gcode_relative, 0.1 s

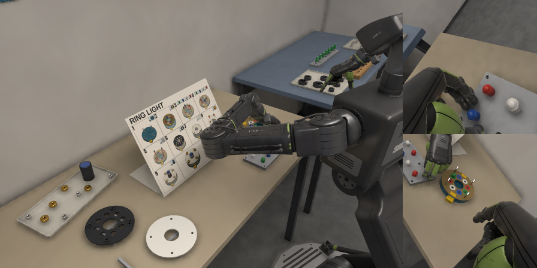R 328 -231 1039, 0 2 -100, 71 71 1, 72, tips 15 -12 123, 15 105 124, 7 44 75, -10 40 66, -21 39 60. L 389 65 869, 0 0 -100, 17 99 0, 27, tips 15 -25 125, 24 -68 125, 6 -68 126, -10 -40 66, -21 -39 60. Base. Camera -367 868 1614, 71 -44 -55, -54 -84 -2

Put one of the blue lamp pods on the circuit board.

T1 G91 G1 X0.0 Y0.0 Z0.0 A0.0 B0.0 C0.0 S71.7
T2 G91 G1 X0.0 Y0.0 Z0.0 A0.0 B0.0 C0.0 S17.4
T2 M100 (thumb) 0.0 -2.9 0.0
T2 M100 (index) 0.0 2.0 0.5
T2 M100 (middle) 0.0 3.0 0.0
